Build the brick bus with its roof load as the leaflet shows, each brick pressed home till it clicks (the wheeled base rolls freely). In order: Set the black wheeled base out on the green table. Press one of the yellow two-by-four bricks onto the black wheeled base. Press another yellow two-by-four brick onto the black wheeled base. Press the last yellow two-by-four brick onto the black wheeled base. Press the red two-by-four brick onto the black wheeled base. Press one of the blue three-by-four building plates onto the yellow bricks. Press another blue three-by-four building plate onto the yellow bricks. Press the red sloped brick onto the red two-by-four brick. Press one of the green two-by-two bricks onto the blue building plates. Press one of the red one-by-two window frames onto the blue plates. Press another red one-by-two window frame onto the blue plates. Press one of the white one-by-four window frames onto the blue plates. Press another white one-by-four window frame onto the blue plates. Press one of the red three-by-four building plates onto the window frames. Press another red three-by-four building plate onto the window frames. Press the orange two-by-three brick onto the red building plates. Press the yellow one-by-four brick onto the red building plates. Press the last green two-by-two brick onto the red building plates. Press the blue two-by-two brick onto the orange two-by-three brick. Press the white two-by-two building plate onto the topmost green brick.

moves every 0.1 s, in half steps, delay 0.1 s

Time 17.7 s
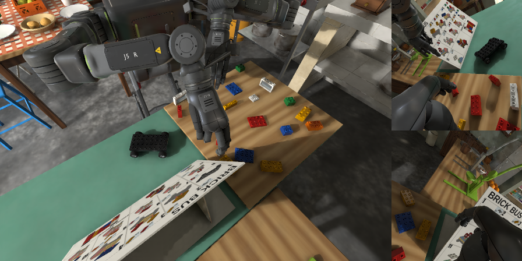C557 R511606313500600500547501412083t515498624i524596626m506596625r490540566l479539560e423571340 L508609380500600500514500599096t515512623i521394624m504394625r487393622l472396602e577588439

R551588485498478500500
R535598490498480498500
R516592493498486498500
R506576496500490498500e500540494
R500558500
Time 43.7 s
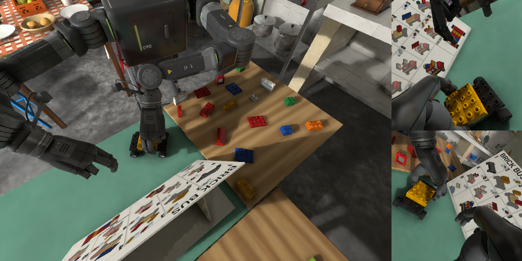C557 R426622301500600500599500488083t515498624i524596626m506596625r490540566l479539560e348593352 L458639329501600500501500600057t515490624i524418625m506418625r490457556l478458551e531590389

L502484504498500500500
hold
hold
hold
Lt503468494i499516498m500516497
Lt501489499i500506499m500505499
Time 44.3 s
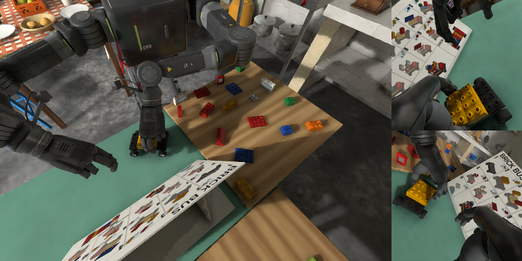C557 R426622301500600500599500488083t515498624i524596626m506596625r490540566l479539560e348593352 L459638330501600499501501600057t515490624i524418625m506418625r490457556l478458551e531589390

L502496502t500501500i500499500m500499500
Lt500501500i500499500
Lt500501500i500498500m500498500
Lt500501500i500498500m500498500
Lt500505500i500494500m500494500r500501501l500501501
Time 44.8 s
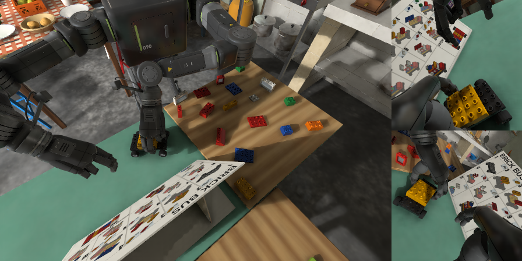C557 R426622301500600500599500488083t515498624i524596626m506596625r490540566l479539560e348593352 L459638330501600499501501600063t515493624i524416625m506416625r490457556l478458551e531589390

Lt500509500i500490500m500490500r501503503l501502503
Lt500506500i500492500m500492500r500502506l501502505
Li500497500m500497500r500501504
Lt500499500r500500503
Lr500500502l500500502
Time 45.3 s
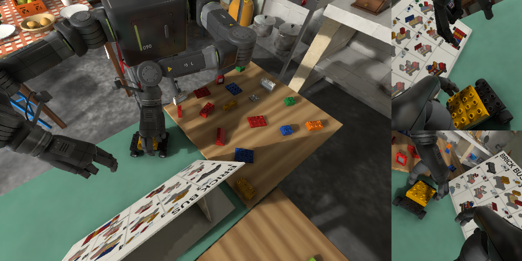C557 R426622301500600500599500488083t515498624i524596626m506596625r490540566l479539560e348593352 L459638330501600499501501600078t515500624i524407625m507407625r490460562l479461556e531589390

Lr500500502
Lr500500502l500500502
L500494502r500500502l500500502
L500480502r500500502
L500464502r500500502
L502456504
L502458504l501500501
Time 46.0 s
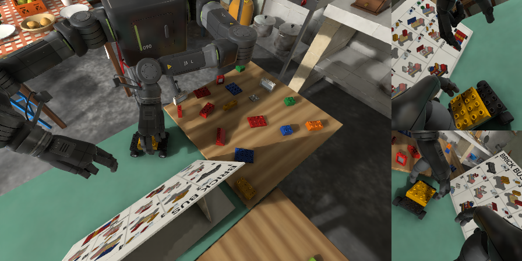C557 R426622301500600500599500488083t515498624i524596626m506596625r490540566l479539560e348593352 L458633329501600499501501600077t515500624i524407625m507407625r490460565l478461559e531587390

L502472502
hold
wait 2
Li499500500m500501500
Lt500503500i497496500m499512499
Lt500507500i495491500m498538481
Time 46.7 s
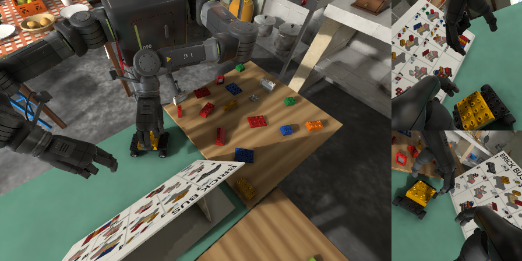C557 R426622301500600500599500488083t515498624i524596626m506596625r490540566l479539560e348593352 L459629329501600499501501600077t515500624i524407625m507407625r490460566l479461560e531585390

Lt500511499i493489499m499545462
Lt500510499i494492498m501534457
hold
hold
Lm500501494
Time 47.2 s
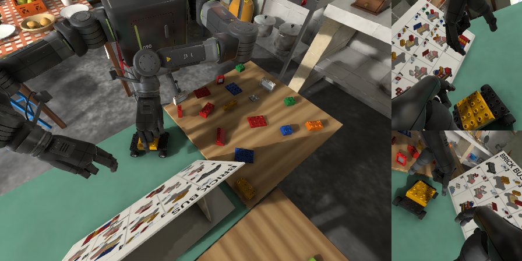C557 R426622301500600500599500488083t515498624i524596626m506596625r490540566l479539560e348593352 L459629330501600499501501600071t515512623i516396624m506456582r490460566l479461560e531585390

Lm500500495
hold
hold
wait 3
L500500504t500490501i500505501
L500504506500500502500t500484501i500511501
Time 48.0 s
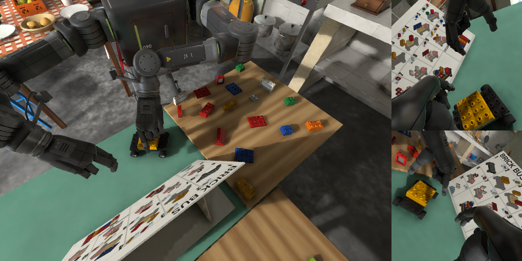C557 R426622301500600500599500488083t515498624i524596626m506596625r490540566l479539560e348593352 L459629330501600499501501600069t515510623i515397625m506457575r490460566l479461560e531585390

L500506506t500484501i500512501
L502502504502500502500t500487500i500508499
Lt500487500i500508499
Lt500486500i500511500
Lt500487500i500513500
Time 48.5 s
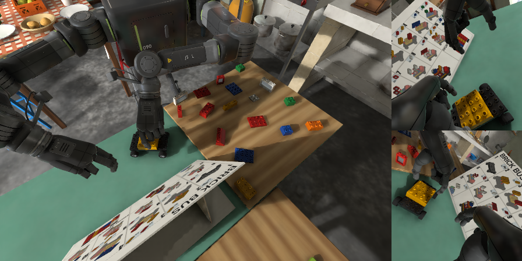C557 R426622301500600500599500488083t515498624i524596626m506596625r490540566l479539560e348593352 L459630330500600500501500600036t515487624i515414625m506457575r490460566l479461560e531586390

Lt500490500i500512500
Lt500492500i500512500
Lt500492500i500512500
Lt500492500i500511500
Lt500494498i500508498m500500499r500500499l500500499
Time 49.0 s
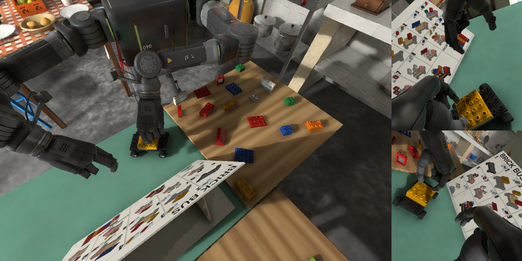C557 R426622301500600500599500488083t515498624i524596626m506596625r490540566l479539560e348593352 L459630330500600500501500600013t515473624i516433626m506457575r490460566l479461560e531586390

Lt500501500i500501500m500499500r500500501l500501500
Lt500499500i500501500m500499500r500500501l500501500
Lt501487497i502513496m500500499r500500499l500500499
Lt500501500i499500500m500501500r500500499l500499500
L500500504t500499500i500501500
L500504504t501490497i501508497m500500498r500500498l500500499
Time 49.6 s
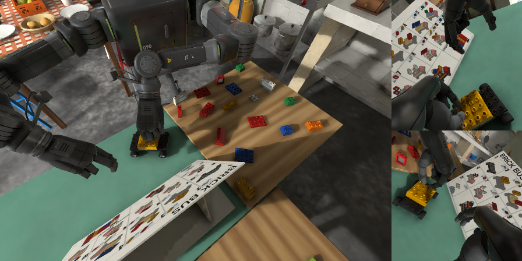C557 R426622301500600500599500488083t515498624i524596626m506596625r490540566l479539560e348593352 L459630330500600500501500600002t515466623i516441624m506457574r490460565l479461559e531586390

L500508502t500500501i500499500m500499500r500500501l501500500
L502508502t501491498i501508498m500500498r500500499l500500499
L502508502t499508502i498491503m500500502r500500502l500500501
L502508504r500500501
L500508504t499508502
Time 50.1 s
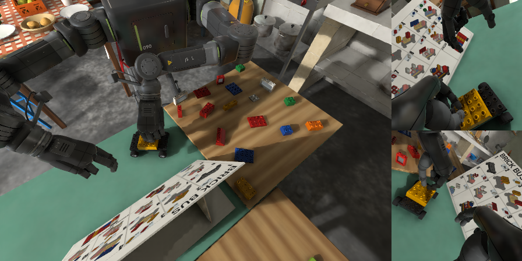C557 R426622301500600500599500488083t515498624i524596626m506596625r490540566l479539560e348593352 L458632330500600500502500600000t516463623i516444623m506457573r490460565l479461559e531587390

L502512502i499492502
L502514502i499492503e498500500
L502516502i498490503
L502520504i498489503
L502524504i498487503
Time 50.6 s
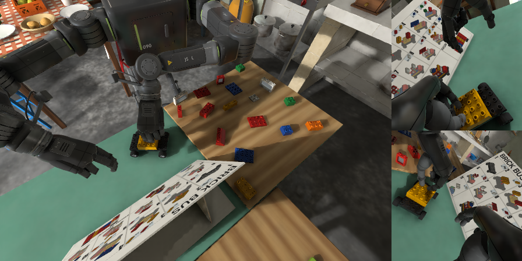C557 R426622301500600500599500488083t515498624i524596626m506596625r490540566l479539560e348593352 L458632330499600499502501600004t515469624i516444624m506456575r490460566l479461560e531587390

L504524504i498486503
L504528504t501502501i497485504
L504532504i497484504
L502500500500500500500t502502501i497482504
R502500498 L504500502502500498500i497481504
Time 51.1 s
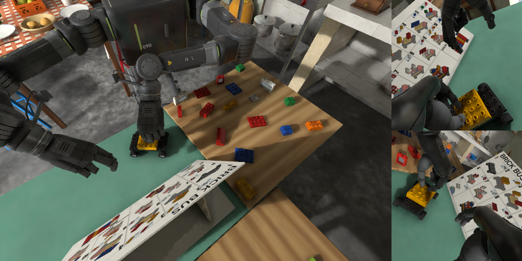C557 R426622301500600499599500488083t515498624i524596626m506596625r490540566l479539560e348593352 L458632330499600498502502600003t514469624i516444624m506456575r490460566l479461560e531587390

Li498488502
L502502504i500499500
L502502504502500500500i500501499
Li500503499
L502500504t501501500i501504499
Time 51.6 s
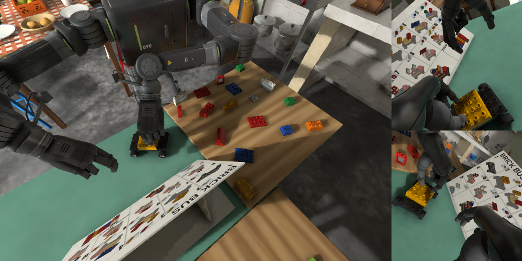C557 R426622301500600500599500488083t515498624i524596626m506596625r490540566l479539560e348593352 L458632330499600498502502600011t515469625i514430627m506456575r490460566l479461560e531587390

L502486506504500500500i501505499
L502470506i501506499
L502456504
L500454504t499499500
L500468502
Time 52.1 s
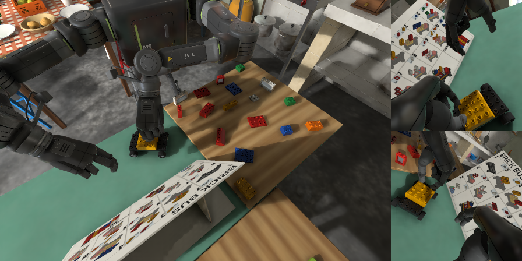C557 R426622301500600500599500488083t515498624i524596626m506596625r490540566l479539560e348593352 L459626330499600500502500600009t516470625i515437626m506456575r490460566l479461560e531583390

hold
hold
hold
L500500504
L500504504
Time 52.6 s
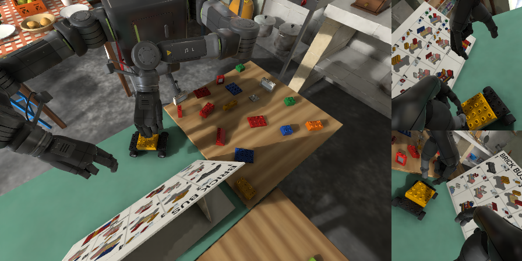C557 R426622301500600500599500488083t515498624i524596626m506596625r490540566l479539560e348593352 L458624330499600500502500600007t515469625i516437625m506456575r490460566l479461560e531583390

L500508502
L502508502
L502508502498500498500
L500508502
L500510502
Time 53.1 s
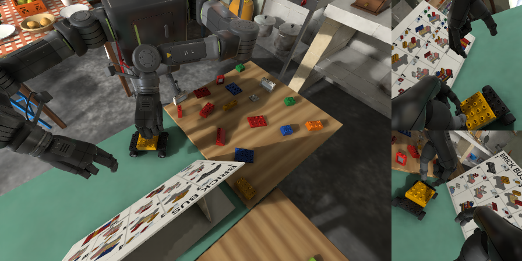C557 R426622301500600500599500488083t515498624i524596626m506596625r490540566l479539560e348593352 L458626330500600499502500600007t515469625i516437625m506456575r490460566l479461560e531584390

L500510502
L500508502
L500508504
L500508504
L502508502
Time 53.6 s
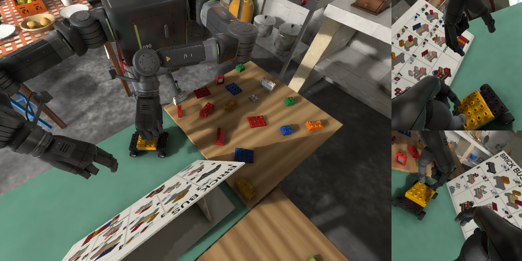C557 R426622301500600500599500488083t515498624i524596626m506596625r490540566l479539560e348593352 L458629330500600500502500600007t515469625i516437625m506456575r490460566l479461560e531586390

L500508502e494498498
L500508502
L500508502
L502510502
L502510502
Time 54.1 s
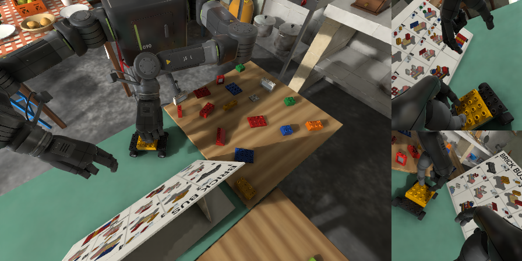C557 R426622301500600500599500488083t515498624i524596626m506596625r490540566l479539560e348593352 L458632330500600500502500600007t515469625i516437625m506456575r490460566l479461560e531586390

L502508504
L500506504
L500510504t500501500
L502512502
L502516502t500502500
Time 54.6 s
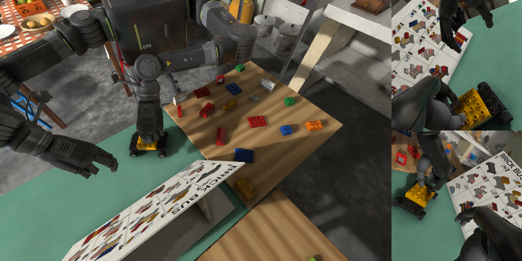C557 R426622301500600500599500488083t515498624i524596626m506596625r490540566l479539560e348593352 L458633330500600499502501600006t515468624i516437625m506456575r490460566l479461560e531587390

L502518502
L502520502t500502500
L502522502
L504526502
L504528504
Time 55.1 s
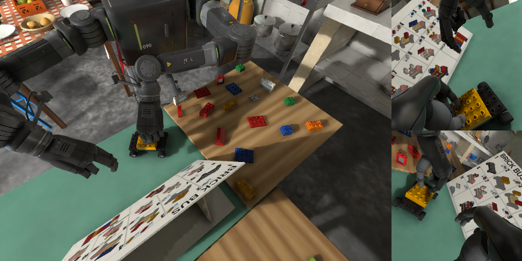C557 R426622301500600500599500488083t515498624i524596626m506596625r490540566l479539560e348593352 L458633330500600499502501600007t515470624i516439625m506456575r490460566l479461560e531588390

L504532504t501499500i500501500
L504534504t501494499i501505499m500500498r500499498l500500499
L502500500500500500500t501490498i501510497m500500497r500500497l501500497
R502500498 L504500500502500498500t502487497i502513496m500500497
L502500500i502510497m500500497r500500497
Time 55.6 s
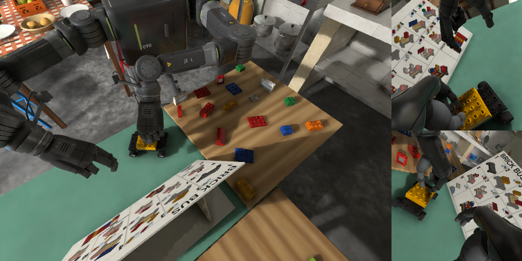C557 R426622300500600500599500488083t515498624i524596626m506596625r490540566l479539560e348593352 L458633329500600499502501600000t516465623i516444623m506456572r490460564l479461557e531588390

Lm500500497r500500497l501500497
Lt500491497m500500497
Lm500500497r500500497
L502498504t499496499i500504499m500500497r500500497l500500498
L502484506t499499500i500501500m500500497l500500498
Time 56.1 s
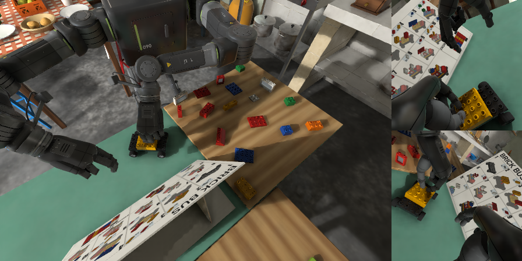C557 R426622301500600500599500488083t515498624i524596626m506596625r490540566l479539560e348593352 L458633330500600499502501600000t517464623i517444624m506456568r491460560l479461554e531588390

L502468506t499501500i500499500m500500497r500499498l500499498
L500454504500500500500t499502500i499498500m500500499r499498500l500499500
L500454504t499502501i499497501m500500501r499498501l500499501
L500468502t499505501i499494501m500500505r500501505l500501504
L502500502t499504501i499495501r500501504
